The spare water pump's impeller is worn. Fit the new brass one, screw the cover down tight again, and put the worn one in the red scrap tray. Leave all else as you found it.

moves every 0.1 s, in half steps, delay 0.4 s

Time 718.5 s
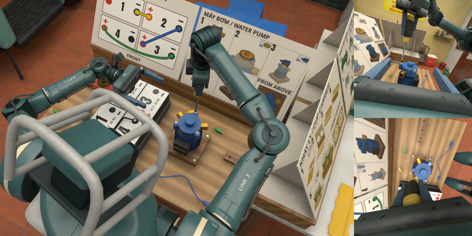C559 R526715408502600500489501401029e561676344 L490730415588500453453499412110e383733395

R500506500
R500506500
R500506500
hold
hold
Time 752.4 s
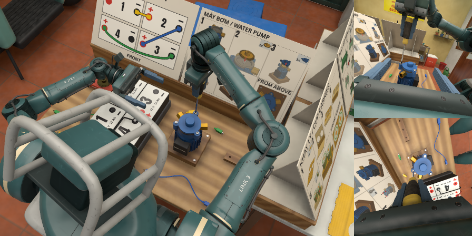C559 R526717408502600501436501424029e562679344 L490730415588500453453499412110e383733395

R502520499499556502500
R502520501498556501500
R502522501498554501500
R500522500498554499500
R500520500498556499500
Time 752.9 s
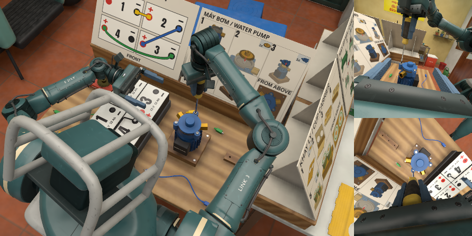C559 R526717408501600500407501464029e562678344 L490730415588500453453499412110e383733395

R502520501498556501500
R502522501498556501500
R502522501498556501500
R500522500498556499500
R500522500498556499500
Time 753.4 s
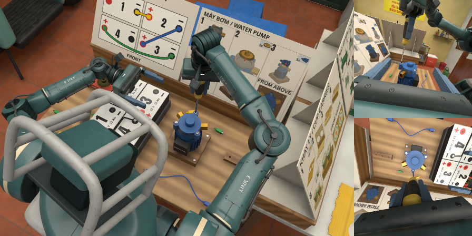C559 R526717407500600500402500519029e562677344 L490730415588500453453499412110e383733395

R502520501498554501500
R502522501498554501500
R502522501498556501500
R502520501498556501500
R502520501498556501500
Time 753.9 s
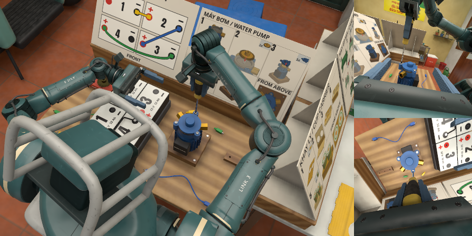C559 R526717407500600500423500563029e563677343 L490730415588500453453499412110e383733395

R502522501498556501500
R500522500498556499500
R499522502496556499500
R503514503496542501500
R504504501498516501500
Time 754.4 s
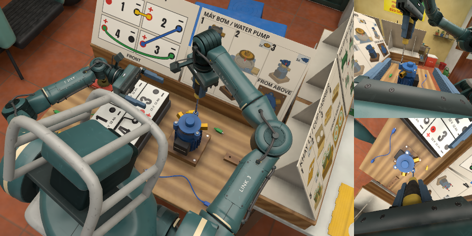C559 R526717407499600501458499591029e563676343 L490730415588500453453499412110e383733395

R502498501498498499500
R502498501498492499500
R502496499500494500500
hold
R501496498
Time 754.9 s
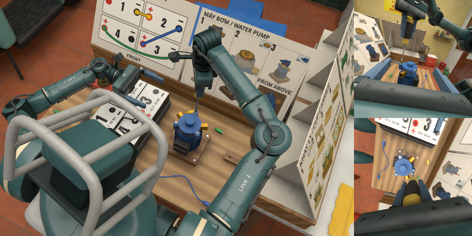C559 R526717408498600500494500600029e563675343 L490730415588500453453499412110e383733395

R498494501499500498500
hold
hold
hold
hold
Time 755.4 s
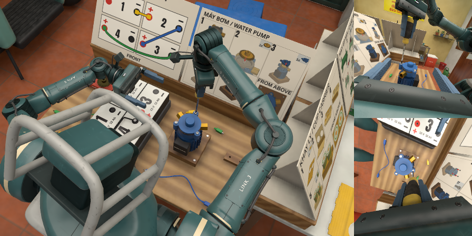C559 R526716407498600500490500600029e563675343 L490730415588500453453499412110e383733395

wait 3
R500500500500494500500
R500498500500464500500
R501498498500432500500
R501500498500418500500
R501502498500414500500
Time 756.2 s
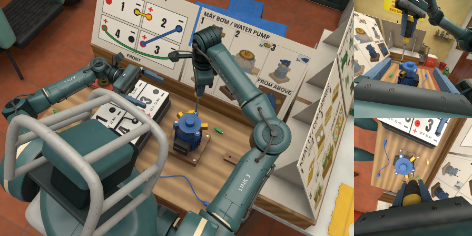C559 R526716408499600500490500599029e562674343 L490730415588500453453499412110e383733395

R500500500500412500500
R500500500500412500500
R502500501500414500500
R502500501500414500500
R500500500500414500500
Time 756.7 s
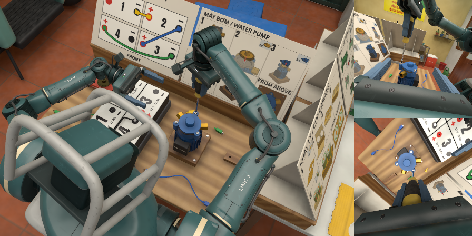C559 R526716407499600499426500567029e562676343 L490730415588500453453499412110e383733395

R500500500500412500500
R500500500500412500500
R500500500500412500500
R498500499501414498500
R498500499501414498500e499486498
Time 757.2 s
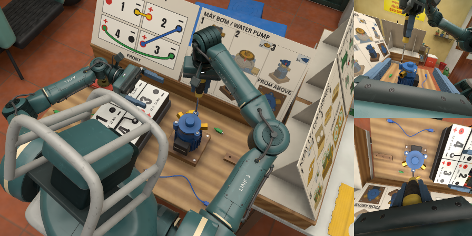C559 R526716408500600499400500494029e562678344 L490730415588500453453499412110e383733395

R500498500500414500500
R500498500500414500500
R499500502498414499500
R499500502498412499500
R501500498500412500500
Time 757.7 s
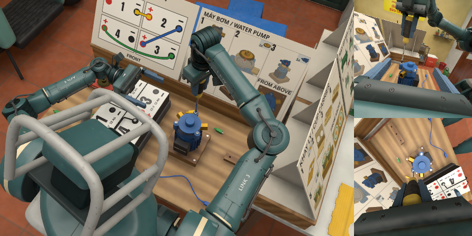C559 R526716408502600500429501429029e562677344 L490730415588500453453499412110e383733395

R502500499500418500500
R502500501500450500500
R499500502500482500500
R498500499500496500500
hold
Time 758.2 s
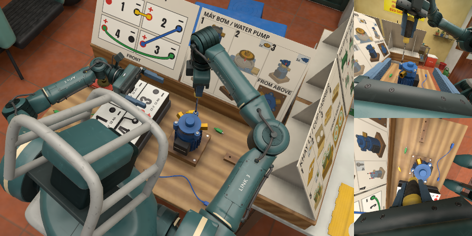C559 R526716408502600501508501400029e562678344 L490730415588500453453499412110e383733395

hold
hold
hold
R499498502
hold
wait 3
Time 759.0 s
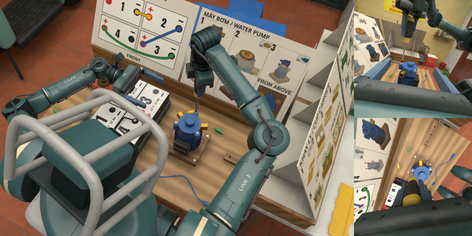C559 R526716408502600501517500401029e562678344 L490730415588500453453499412110e383733395

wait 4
R500502500
R500504500
R500506500
R500506500
R500504500
R500506500
hold
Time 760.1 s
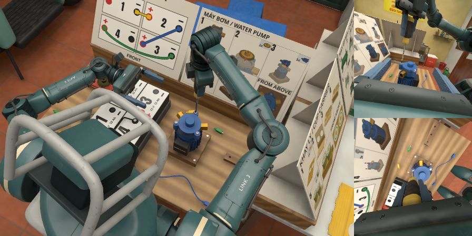C559 R526716408502600501517500401029e562678344 L490730415588500453453499412110e383733395

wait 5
R500508500
R500512500
R500516500
R499518502
R501520502498512501500
R502520501499532502500
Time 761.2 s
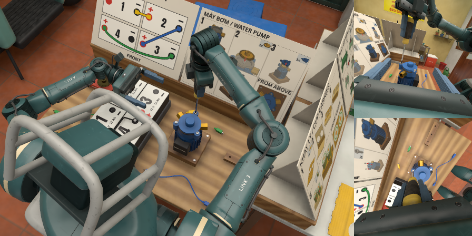C559 R526717408502600501517501401029e562679344 L490730415588500453453499412110e383733395

R498520499500548500500
R500520500500556500500
R501520502498556501500
R501520502498556501500
R502522499499556502500
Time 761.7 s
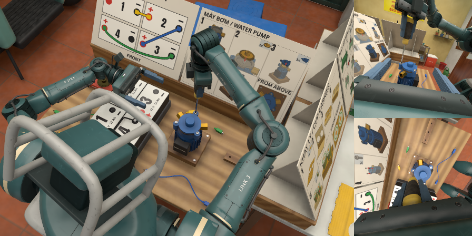C559 R526717408502600501502501400029e562679344 L490730415588500453453499412110e383733395

R501520498500556500500
R502520501498554501500
R502520501498556501500
R500522500498556499500
R500520500498556499500
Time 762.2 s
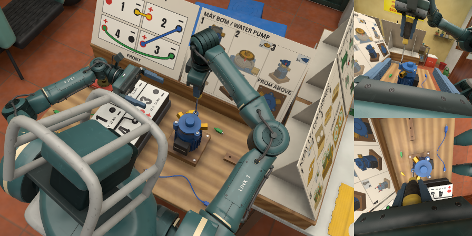C559 R526717408502600501449502414029e562678344 L490730415588500453453499412110e383733395

R502520501498556501500
R501522502498556501500
R502522501498558501500
R499522502498558499500
R499520502498558499500
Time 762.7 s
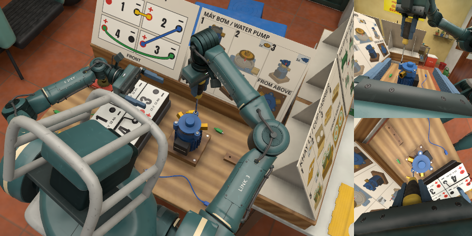C559 R526717408501600500414501448029e562677344 L490730415588500453453499412110e383733395

R502522501498558501500
R502522499499558502500
R502520499499558502500
R499520502498552499500
R504522501498538501500
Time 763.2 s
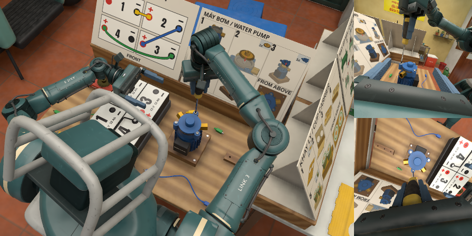C559 R526717408501600499400501496029e562677344 L490730415588500453453499412110e383733395

R504522501498528501500
R501502502500492500500
hold
hold
hold
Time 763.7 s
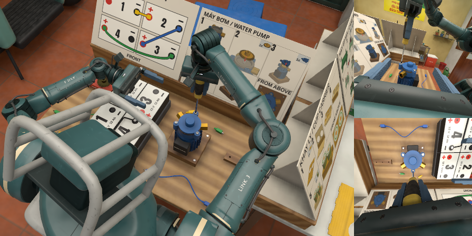C559 R526717407500600500405500531029e562676343 L490730415588500453453499412110e383733395

hold
R500504500
R500510500
R500514500
R501520502
R501522502
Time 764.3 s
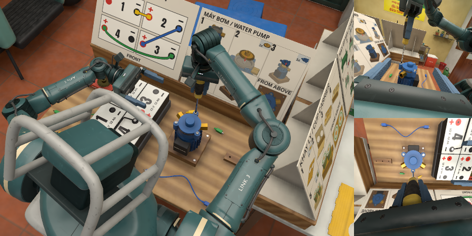C559 R526717408500600499403500524029e562676344 L490730415588500453453499412110e383733395

R501524502
hold
hold
R499524504498502499500
R499524504498510499500
R499524502500516500500
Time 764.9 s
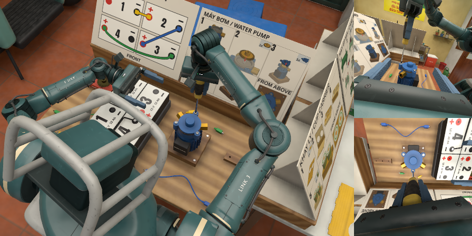C559 R526717407501600500403501524029e562676343 L490730415588500453453499412110e383733395

R503524503499516502500
R503524503499516502500
R504524501499518502500
R502524501500520500500
R501502502500498500500
hold
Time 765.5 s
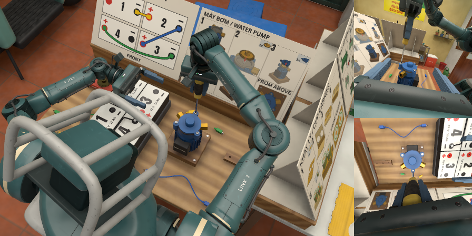C559 R526717407501600500405501531029e562676344 L490730415588500453453499412110e383733395

hold
hold
hold
R501498502500498500500
R501494502500494500500
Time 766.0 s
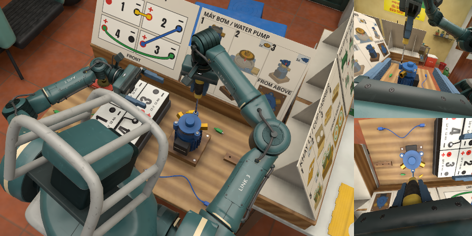C559 R526717408500600499406500534029e562676343 L490730415588500453453499412110e383733395

R500490500
R500486500
hold
hold
hold
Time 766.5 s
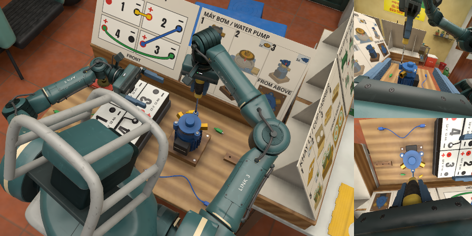C559 R526717408500600499405500532029e562676344 L490730415588500453453499412110e383733395

R500496500500484500500
R500492500500468500500
R498492499500462500500
R498492499500462500500
R498492499500462500500
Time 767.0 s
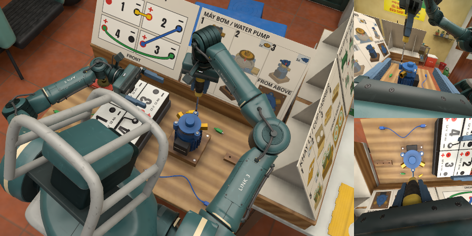C559 R526715408500600500405500532029e562675343 L490730415588500453453499412110e383733395

R498494499500462500500
R497494497500462500500
R495496497500462500500
R493496496500462500500
R493498496500462500500
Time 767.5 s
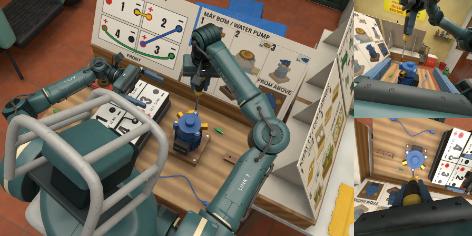C559 R526713408500600500400500499029e561675344 L490730415588500453453499412110e383733395

R491498494500462500500
R491498494500464500500e499490498
R489496493500462500500e497482495
R487496494500462500500
R488498493500462500500
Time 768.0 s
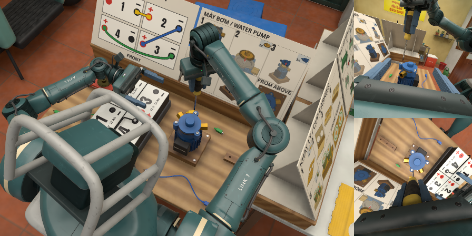C559 R524712407501600500407501464029e561675344 L490730415588500453453499412110e383733395

R489500493499462502500
R489498493499462502500
R486498490500462500500
R486498492500462500500
R486498492500462500500
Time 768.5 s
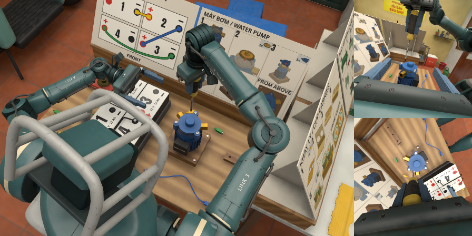C559 R521711405501600500425501434029e561673343 L490730415588500453453499412110e382734395

R486500490500464500500
R484500490500462500500
R486500492500462500500
R486500492500462500500e496486501
R486502492500462500500e495478497
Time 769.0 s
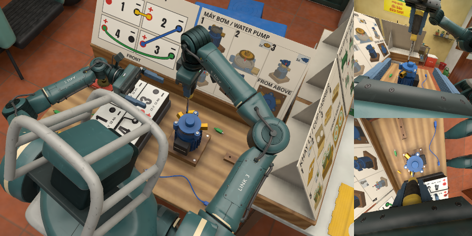C559 R518711403500600500452500412029e561674344 L490730415588500453453499412110e382733395

R488502493500462500500
R488502493500464500500
R489500493500462500500
R489502493500462500500
R489502495500462500500
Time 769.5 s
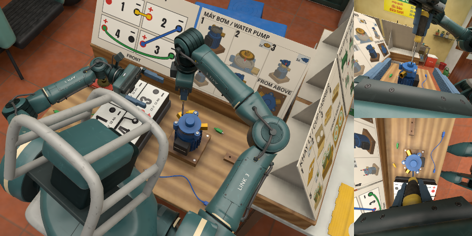C559 R513711400500600500489500401029e560672343 L490730415588500453453499412110e383734395

R489502495500462500500
R490502497498462499500
R492502498498464499500
R493504496500462500500
R495504497500462500500
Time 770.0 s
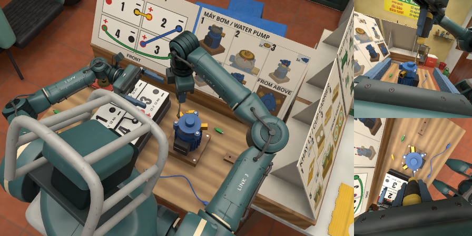C559 R511712399500600501525500403029e560673344 L490730415588500453453499412110e382734395

R498504499500462500500
R498506499500462500500
R499506498500462500500
R501506498500462500500
R500504500500466500500
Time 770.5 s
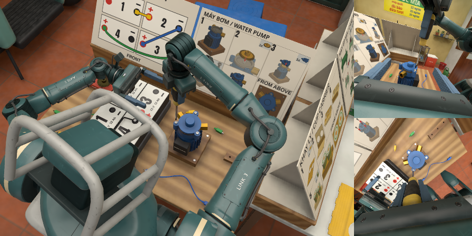C559 R509713398500600500554500416029e559674345 L490730415588500453453499412110e382734395

R500502500500478500500
hold
R500500500
hold
hold
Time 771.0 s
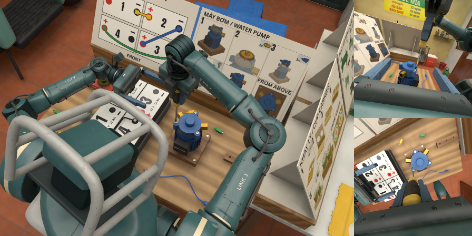C559 R509714398500600500579500439029e559676345 L490730415588500453453499412110e382734395

R502500499
hold
hold
hold
hold
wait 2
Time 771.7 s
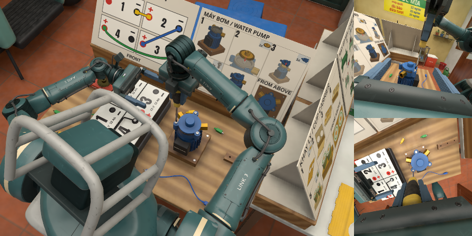C559 R509714398500600500581500442029e560677345 L490730415588500453453499412110e382734395

hold
hold
R500498500e503490497
hold
hold
R500498500e501492496
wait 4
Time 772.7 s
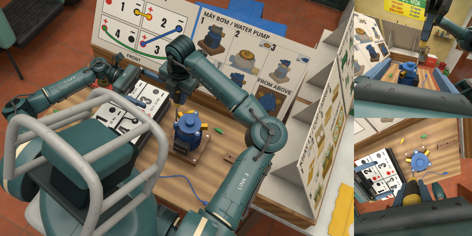C559 R509714398500600500581500442029e560675345 L490730415588500453453499412110e383733394

hold
hold
hold
R500500500
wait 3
R500502500
R500504500
R500504500
R500504500
hold
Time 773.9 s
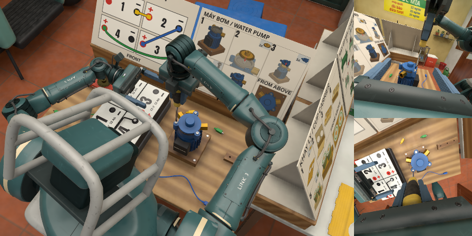C559 R509714398500600500581500442029e560674345 L490730415588500453453499412110e383733394

R500504500
hold
R501504498
R500504500
R500504500
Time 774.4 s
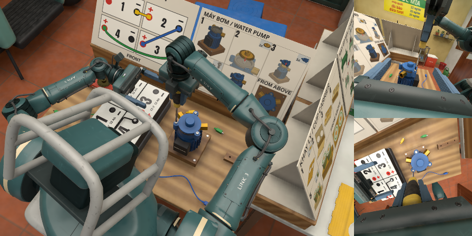C559 R509715398500600500581500442029e560675345 L490730415588500453453499412110e383733394

hold
R500500500
hold
hold
hold
hold
hold
R500502500
R500504500
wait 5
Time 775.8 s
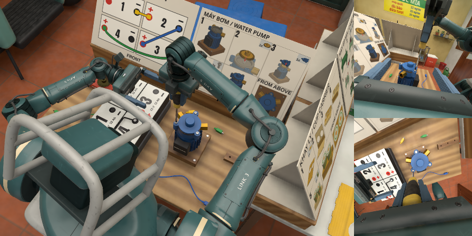C559 R509715398500600500581500442029e560675345 L490730415588500453453499412110e383733394

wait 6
R501504502
hold
hold
hold
R500504500
hold
hold
hold
R499504502
hold
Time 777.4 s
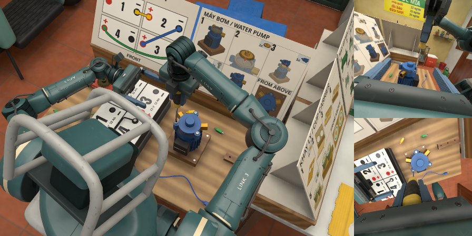C559 R509715398500600500581500442029e560675345 L490730415588500453453499412110e383733394

hold
hold
R500504500
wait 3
R502504501
hold
hold
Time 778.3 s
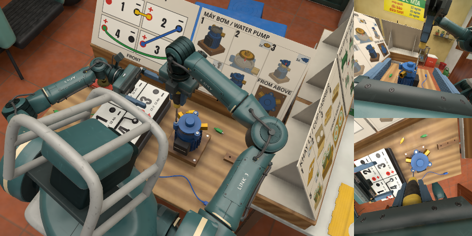C559 R509715398500600500581500442029e560675345 L490730415588500453453499412110e383733394

R500504500
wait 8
R500498500
hold
R499496498502500499500
R499494498
hold
hold
hold
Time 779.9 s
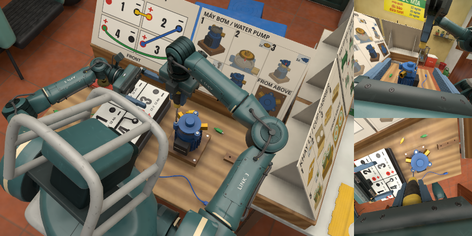C559 R509715398500600500581500442029e560675345 L490730415588500453453499412110e383733394

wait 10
R498498499
hold
hold
hold
hold
hold
hold
hold
R502500501
hold
hold
hold
hold
hold
hold
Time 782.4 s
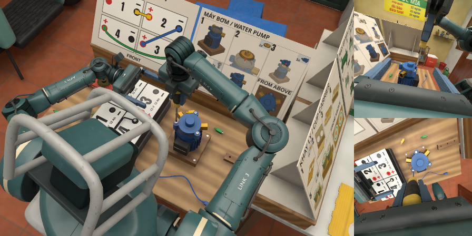C559 R509714397501600501581500442029e560675344 L490730415588500453453499412110e383733394

hold
hold
R500500500
R500504500
R500506500
R500506500
R500504500
R500506500
hold
hold
R500500500
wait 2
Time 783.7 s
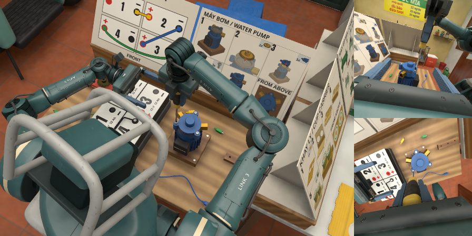C559 R509715397501600501581500442029e560675344 L490730415588500453453499412110e383733394

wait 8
R500502500
R500504500
hold
R500504500500504500500
R500504500500510500500
R500504500500514500500
R500504500500516500500
R500504500500518500500
R500504500500518500500
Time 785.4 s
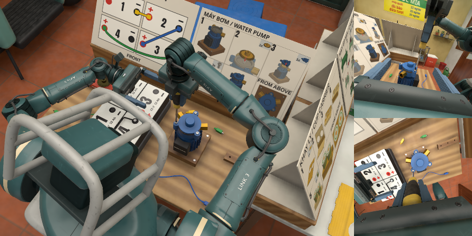C559 R509715397501600501579500439029e561675344 L490730415588500453453499412110e383733394

R500504500500516500500
R500504500500516500500
R500504500500516500500
R500504500500516500500
R500504500500518500500
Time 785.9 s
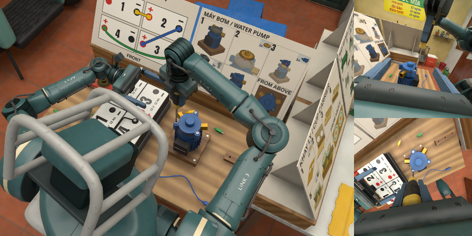C559 R509715397501600501570500429029e560675344 L490730415588500453453499412110e383733394

R500504500500518500500
R499504502498516499500
R499504502498516499500
R500504500500516500500
R500504500500516500500
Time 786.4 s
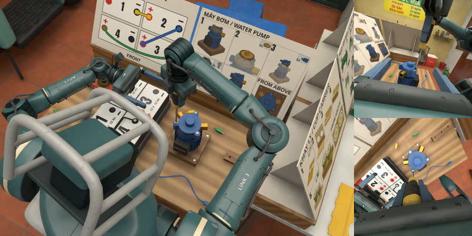C559 R509715397501600501559500419029e560674344 L490730415588500453453499412110e383733394

R500504500500518500500
R500504500500518500500
R500504500500516500500
R500504500500516500500
R500504500500518500500
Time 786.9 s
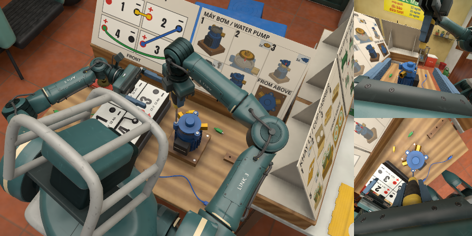C559 R509715397502600501546500411029e560674344 L490730415588500453453499412110e383733394

R500504500500518500500
R502504501499516502500
R502504501499516502500
R500504500500518500500
R499504502498518499500
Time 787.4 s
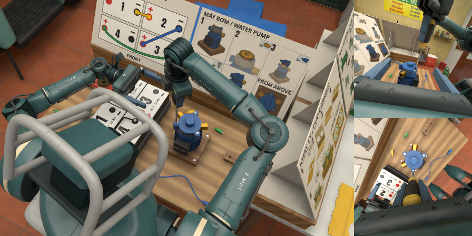C559 R509715397502600501532500405029e560673344 L490730415588500453453499412110e383733394

R499504502498516499500
R500504500500516500500
R500504500500516500500
R500504500500516500500
R500504500500518500500
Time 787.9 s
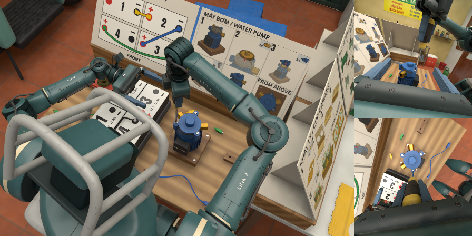C559 R509715397501600500517500401029e560673344 L490730415588500453453499412110e383733394

R500504500500518500500
R500504500500516500500
R501504498500516500500
R501504498500516500500
R499504502498518499500
